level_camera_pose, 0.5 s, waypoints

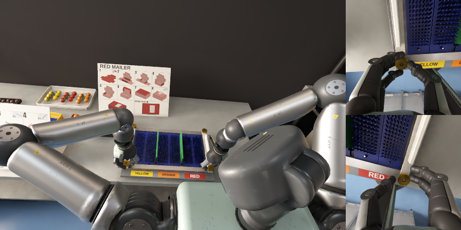R 263 760 483, 1 100 10, 93 -4 37, 31, tips 0 -26 145, 23 24 146, 0 22 145, -23 44 148. L -124 763 476, -1 100 7, 99 2 -14, 22, tips 0 17 145, 23 -6 144, 0 -23 148, -23 -6 143. Base. Camera 806, 7 68 73, 99 -11 0
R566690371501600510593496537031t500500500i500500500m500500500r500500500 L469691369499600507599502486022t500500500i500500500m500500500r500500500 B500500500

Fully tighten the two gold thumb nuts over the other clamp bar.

R566691371501600510597497526026m500495500r500481499 L469691369499600508599502486007t500489496m500523491r500500501
